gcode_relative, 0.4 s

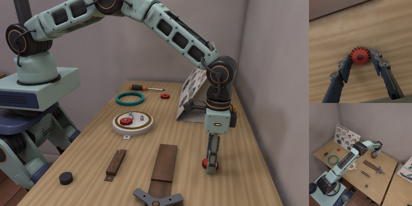R 663 -133 22, 0 0 -100, 1 100 0, 48. Base. Camera 600 -701 466, -17 89 -42, 98 19 -1

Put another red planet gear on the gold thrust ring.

G91 G1 X-4.0 Y3.5 Z21.1 A0.0 B0.0 C0.0 S43.0
